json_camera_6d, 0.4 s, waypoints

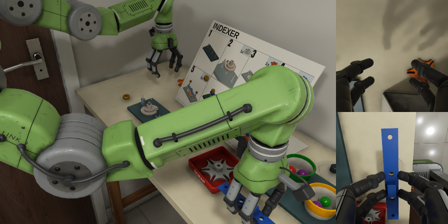R 160 186 561, 1 83 56, -82 33 -47, 18, tips 18 -17 145, 18 16 145, -18 17 145, -18 -17 145. L -12 -160 1119, 1 83 56, 84 -32 45, 65, tips 19 41 146, 18 -41 147, -18 -41 146, -18 41 147. Base. Camera 569, -1 -83 -56
{"right": {"position": [0.160, 0.186, 0.561], "rotation": [0.574, 0.455, -0.681, -0.819, 0.331, -0.469], "gripper": 0.018, "thumb": [0.018, -0.017, 0.145], "index": [0.018, 0.016, 0.145], "middle": [-0.018, 0.017, 0.145], "ring": [-0.018, -0.017, 0.145]}, "left": {"position": [-0.012, -0.160, 1.119], "rotation": [-0.549, -0.466, 0.694, 0.836, -0.318, 0.447], "gripper": 0.065, "thumb": [0.019, 0.041, 0.146], "index": [0.018, -0.041, 0.147], "middle": [-0.018, -0.041, 0.146], "ring": [-0.018, 0.041, 0.147]}, "base": [0.000, 0.000, 0.000]}

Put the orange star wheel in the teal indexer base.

{"right": {"position": [0.159, 0.185, 0.560], "rotation": [0.574, 0.454, -0.682, -0.819, 0.330, -0.469], "gripper": 0.003, "thumb": [0.018, 0.001, 0.137], "index": [0.018, -0.012, 0.131], "middle": [-0.018, -0.009, 0.133], "ring": [-0.018, 0.010, 0.131]}, "left": {"position": [-0.014, -0.161, 1.118], "rotation": [-0.552, -0.465, 0.692, 0.834, -0.320, 0.450], "gripper": 0.066, "thumb": [0.019, 0.041, 0.146], "index": [0.018, -0.041, 0.147], "middle": [-0.018, -0.041, 0.146], "ring": [-0.018, 0.041, 0.147]}, "base": [0.009, -0.002, 0.000]}
